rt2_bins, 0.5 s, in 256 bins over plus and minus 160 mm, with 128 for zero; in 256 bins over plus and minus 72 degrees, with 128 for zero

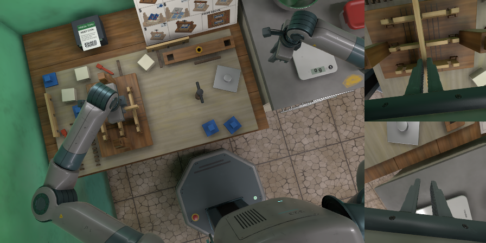R 594 -291 165, 0 -1 -100, 84 -54 0, 24. L 573 331 136, 0 -1 -100, 100 -5 0, 9. Base. Camera 358 155 1199, 9 -3 -100, -30 -95 0

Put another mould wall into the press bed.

0 128 128 128 128 128 128 207 128 128 120 128 128 128 255 128 128 128
